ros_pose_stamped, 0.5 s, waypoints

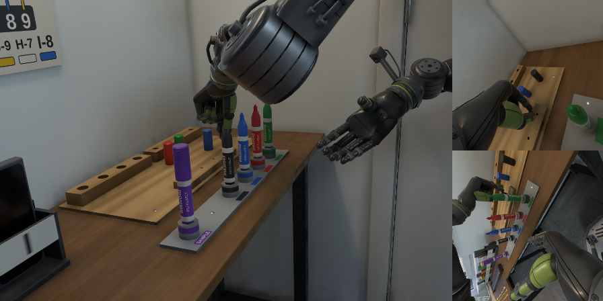R 233 114 843, -6 100 8, 61 10 -79, 96, tips 15 -12 123, 21 106 124, 4 106 125, -13 107 122, -28 104 102. L 491 170 799, 0 0 -100, -95 31 0, 0, tips 15 -38 125, 16 -56 126, 7 -44 66, -10 -41 60, -21 -40 54. Camera -161 775 1045, 70 -65 -30, -70 -71 -6
right_pose: {position: {x: 0.2331, y: 0.1135, z: 0.8428}, orientation: {x: -0.636, y: -0.239, z: -0.217, w: 0.701}}
right_gripper: {position: 0.0960}
right_thumb: {thumb_x: 0.0150, thumb_y: -0.0120, thumb_z: 0.1231}
right_index: {index_x: 0.0211, index_y: 0.1057, index_z: 0.1242}
right_middle: {middle_x: 0.0040, middle_y: 0.1062, middle_z: 0.1253}
right_ring: {ring_x: -0.0125, ring_y: 0.1067, ring_z: 0.1216}
right_little: {little_x: -0.0281, little_y: 0.1044, little_z: 0.1022}
left_pose: {position: {x: 0.4905, y: 0.1704, z: 0.7994}, orientation: {x: -0.586, y: 0.810, z: 0.001, w: 0.002}}
left_gripper: {position: 0.0000}
left_thumb: {thumb_x: 0.0151, thumb_y: -0.0377, thumb_z: 0.1250}
left_index: {index_x: 0.0161, index_y: -0.0556, index_z: 0.1258}
left_middle: {middle_x: 0.0066, middle_y: -0.0441, middle_z: 0.0665}
left_ring: {ring_x: -0.0100, ring_y: -0.0413, ring_z: 0.0596}
left_little: {little_x: -0.0213, little_y: -0.0402, little_z: 0.0540}

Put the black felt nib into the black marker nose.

right_pose: {position: {x: 0.2332, y: 0.1135, z: 0.8427}, orientation: {x: -0.636, y: -0.239, z: -0.217, w: 0.701}}
right_thumb: {thumb_x: 0.0149, thumb_y: -0.0119, thumb_z: 0.1231}
left_pose: {position: {x: 0.4901, y: 0.1702, z: 0.8016}, orientation: {x: -0.586, y: 0.810, z: 0.001, w: 0.001}}
left_gripper: {position: 0.0002}
left_thumb: {thumb_x: 0.0161, thumb_y: -0.0439, thumb_z: 0.1227}
left_index: {index_x: 0.0171, index_y: -0.0507, index_z: 0.1245}
left_middle: {middle_x: 0.0066, middle_y: -0.0441, middle_z: 0.0671}
left_ring: {ring_x: -0.0101, ring_y: -0.0413, ring_z: 0.0605}
left_little: {little_x: -0.0212, little_y: -0.0402, little_z: 0.0545}
